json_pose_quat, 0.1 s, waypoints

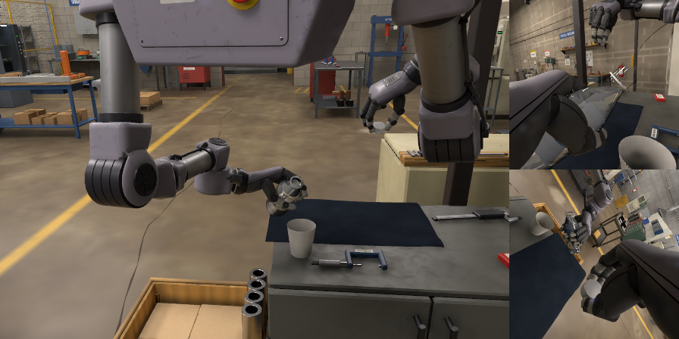R 504 -135 273, 30 17 -94, -45 89 1, 24, tips 15 27 124, 22 67 126, 5 66 125, -12 43 56, -28 40 51. L 342 29 109, 11 -74 -66, -82 31 -48, 26, tips 16 -26 122, 23 -69 124, 5 -63 124, -13 -71 120, -35 -81 108. Base. Camera -510 -259 515, 85 40 -34, 42 -91 -3
{"right": {"position": [0.504, -0.135, 0.273], "rotation": [0.166, -0.228, 0.958, 0.047], "gripper": 0.024, "thumb": [0.015, 0.027, 0.124], "index": [0.022, 0.067, 0.126], "middle": [0.005, 0.066, 0.125], "ring": [-0.012, 0.043, 0.056], "little": [-0.028, 0.040, 0.051]}, "left": {"position": [0.342, 0.029, 0.109], "rotation": [0.148, 0.444, -0.795, 0.385], "gripper": 0.026, "thumb": [0.016, -0.026, 0.122], "index": [0.023, -0.069, 0.124], "middle": [0.005, -0.063, 0.124], "ring": [-0.013, -0.071, 0.120], "little": [-0.035, -0.081, 0.108]}, "base": [0.000, 0.000, 0.000]}

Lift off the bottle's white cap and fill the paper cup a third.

{"right": {"position": [0.504, -0.134, 0.273], "rotation": [0.164, -0.228, 0.959, 0.046], "gripper": 0.009, "thumb": [0.016, 0.035, 0.122], "index": [0.022, 0.061, 0.124], "middle": [0.005, 0.062, 0.124]}, "left": {"position": [0.346, 0.033, 0.092], "rotation": [0.078, 0.428, -0.822, 0.367], "gripper": 0.009, "thumb": [0.019, -0.060, 0.109], "index": [0.021, -0.048, 0.118], "middle": [0.005, -0.056, 0.121], "ring": [-0.013, -0.068, 0.120], "little": [-0.034, -0.075, 0.109]}}
